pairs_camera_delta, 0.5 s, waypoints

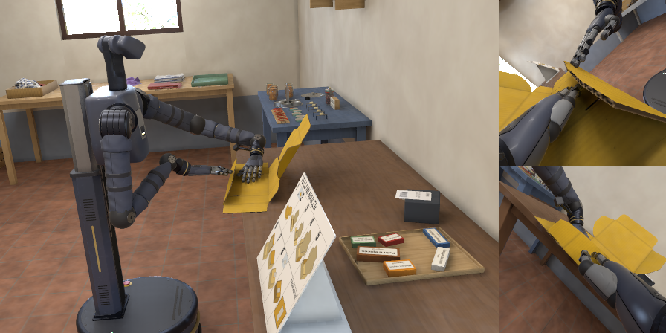R -165 86 2173, 41 82 40, 85 -51 17, 39, tips 59 94 70, 27 144 97, 4 152 104, -18 147 95, -40 123 85. L 4 80 2274, 0 100 0, 20 0 98, 27, tips 56 -104 74, 28 -140 101, 4 -151 105, -18 -143 100, -40 -123 85. Base. Camera 1517, -6 -95 -31

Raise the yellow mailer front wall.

R: position x=+8 y=+4 z=-1 rotation rx=-0.8 ry=-0.9 rz=+1.8 grip=+2 thumb thumb_x=+0 thumb_y=+0 thumb_z=+0 middle middle_x=-1 middle_y=+4 middle_z=-6 ring ring_x=+0 ring_y=-2 ring_z=+2 little little_x=+0 little_y=+0 little_z=+0 | L: position x=-1 y=+7 z=+3 rotation rx=+2.1 ry=+0.7 rz=+0.0 grip=-14 thumb thumb_x=+1 thumb_y=+0 thumb_z=+0 index index_x=+0 index_y=+1 index_z=+0 middle middle_x=+4 middle_y=+5 middle_z=+4 ring ring_x=+0 ring_y=-2 ring_z=-4 little little_x=+0 little_y=+0 little_z=+0 | base forward=+0 left=+0 turn_left=+0.0
